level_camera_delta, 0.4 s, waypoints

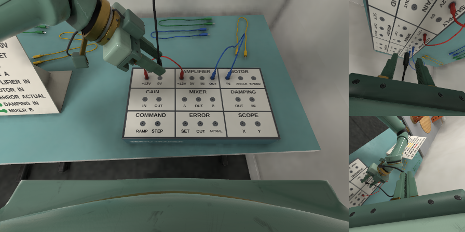R -42 -69 224, -79 60 9, -55 -77 31, 2. L -39 276 261, 62 78 12, -18 0 98, 40. Base. Head 0 66. Camera 499, 0 91 40, 100 0 0

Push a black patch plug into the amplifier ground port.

R500500500500500500498 L501500500500500500460 B500500500
